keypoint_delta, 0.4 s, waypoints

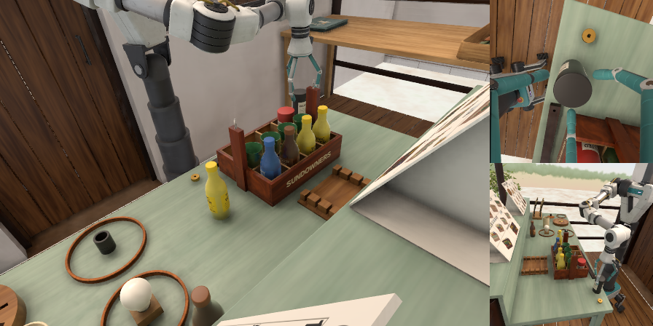R 160 463 1021, 0 100 -1, 44 -1 -90, 75, tips 0 -44 199, 38 22 199, -38 22 199. Base. Camera 566, -6 60 80, 100 9 0

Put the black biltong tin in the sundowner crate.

R502498500502500495497501504t500504500i497499500m505497500 B500500500
